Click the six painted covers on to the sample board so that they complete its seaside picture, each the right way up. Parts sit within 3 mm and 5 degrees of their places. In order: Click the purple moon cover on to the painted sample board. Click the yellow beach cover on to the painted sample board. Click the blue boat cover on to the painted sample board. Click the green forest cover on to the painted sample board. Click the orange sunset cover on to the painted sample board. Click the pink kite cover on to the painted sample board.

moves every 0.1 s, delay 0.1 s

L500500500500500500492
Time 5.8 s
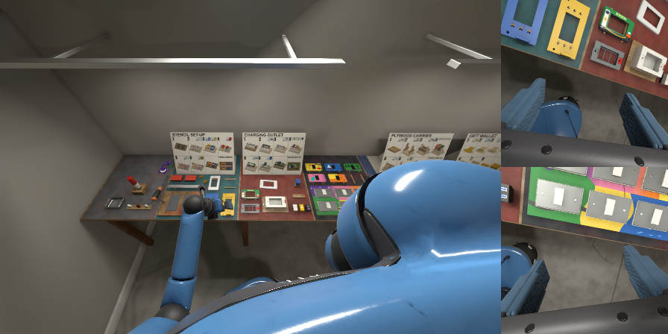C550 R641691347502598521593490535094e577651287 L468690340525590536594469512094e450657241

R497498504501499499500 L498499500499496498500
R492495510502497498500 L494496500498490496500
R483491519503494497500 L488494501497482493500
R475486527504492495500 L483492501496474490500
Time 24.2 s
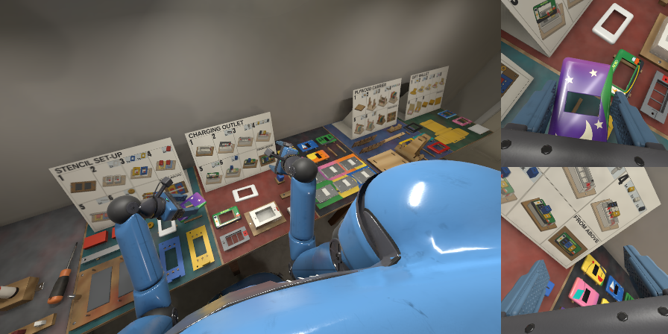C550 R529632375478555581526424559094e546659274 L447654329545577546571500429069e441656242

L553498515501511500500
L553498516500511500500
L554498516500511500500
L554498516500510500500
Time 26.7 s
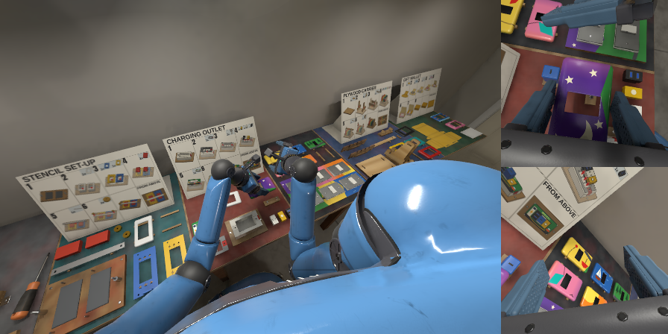C550 R529632375478555581526424559094e544659273 L515652349558577527542500409069e460646265

B500445500
B501445500
B501446500
B501450501
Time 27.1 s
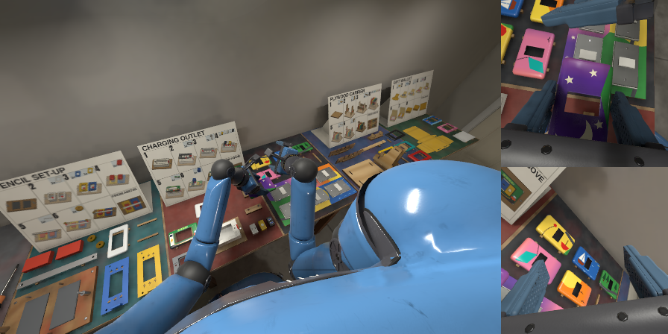C550 R529632375478555581526424559094e543659273 L515652349558577527542500409069e459646265

B500455501
B500460500
B500466500
B500474500
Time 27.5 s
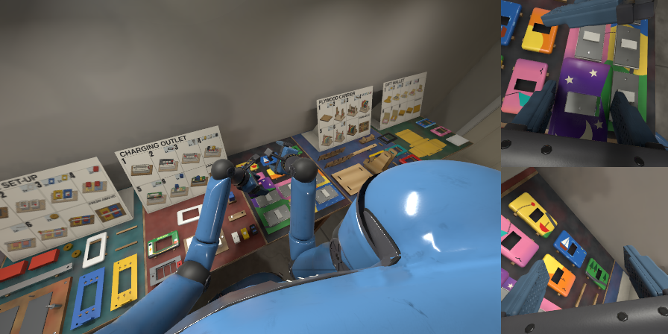C550 R529632375478555581526424559094e544659273 L515652349558577527542500409069e460646265

B500483500
R498499499 B500492500
L497499499
hold
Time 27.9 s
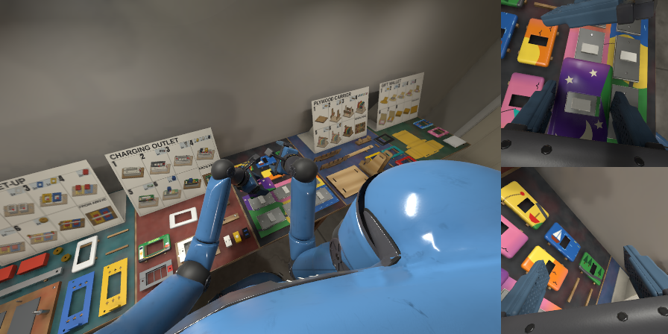C550 R529632375478555580526424559094e545659274 L515652349558577527542500409069e461646266

hold
hold
hold
hold
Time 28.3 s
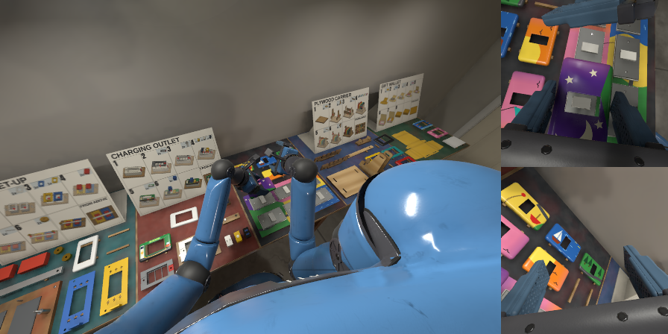C550 R529632375478555581526424559094e546659274 L515652349558577527542500409069e462646266

hold
hold
hold
hold
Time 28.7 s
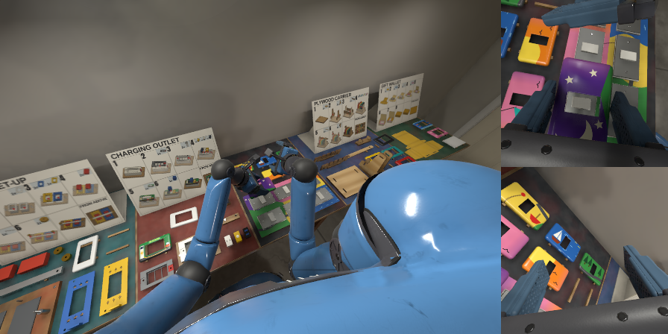C550 R529632376478555581526424559094e546659274 L515652349558577527542500409069e462646266

L501506500
L502514500
L503522501
L504528501
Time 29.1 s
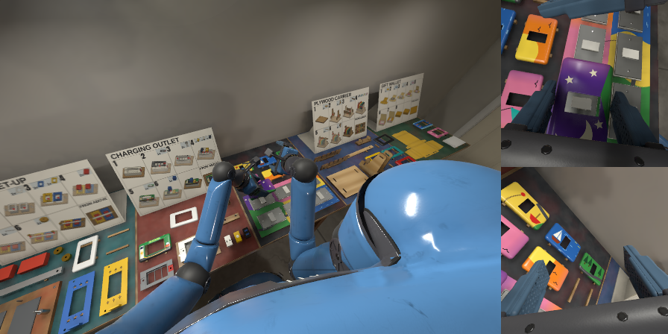C550 R529632375478555581526424559094e546659274 L516657349558577527542500409069e461646265

L505533501
L505534501501501500500
L504527501
L502519500
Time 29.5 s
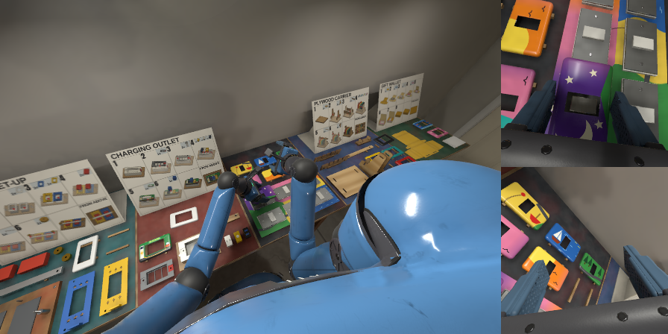C550 R529632375478555581526424559094e546659274 L518671350559576527541501409069e461648261

L501510500
hold
hold
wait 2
L501505498
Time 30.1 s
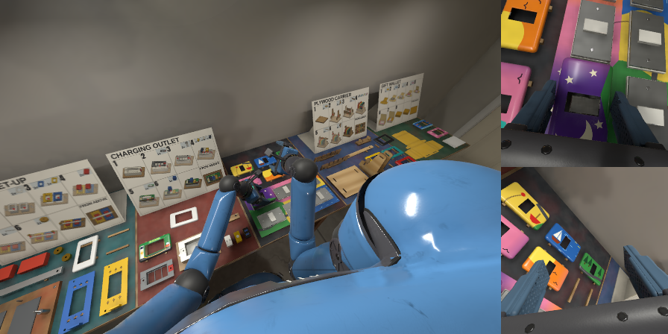C550 R529632375478555581526424559094e546659274 L518674350559576527541501409069e461649260

L501510496
L501511497500499499500
L501509499
L500508499
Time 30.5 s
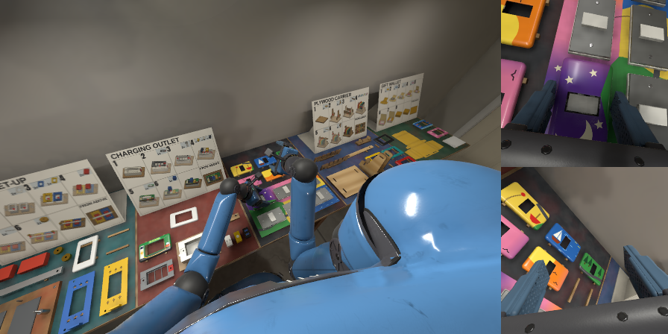C550 R529632375478555581526424559094e546659274 L519678349559576527542501409069e461650259

L500507500
L500507500
hold
hold
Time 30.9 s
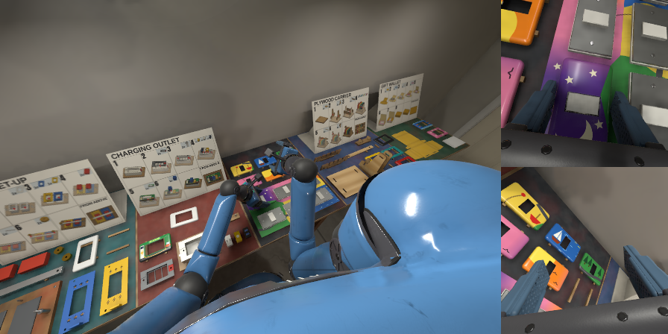C550 R529632376478555581526424559094e546659274 L519679350560575528542500409069e461650259

hold
L500504500
L500502500
L500500500
L500499500
L500498500500500501500
